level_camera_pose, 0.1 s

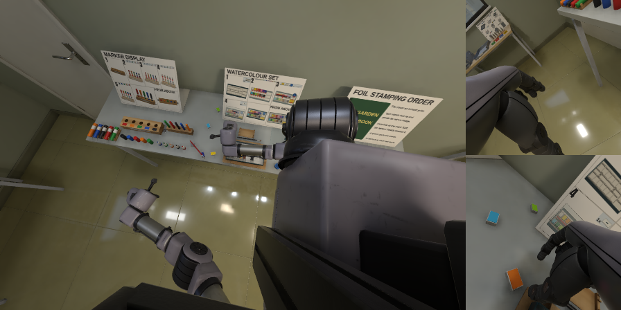R -35 844 417, -2 100 1, 6 -1 100, 25, tips 14 19 125, 23 74 126, 5 44 74, -11 40 66, -27 38 59. L -449 828 59, 0 100 0, 98 0 -19, 96, tips 15 12 123, 26 -105 124, 5 -106 125, -16 -106 122, -40 -102 103. Base. Camera 888, 0 95 31, 100 0 0
R491711354498600501506499600025t500500500i500500500m500500500r500500500l500500500 L388707265500600500598500481096t500500500i500500500m500500500r500500500l500500500 B500500500

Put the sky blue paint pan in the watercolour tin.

R481711361498600501498499600025
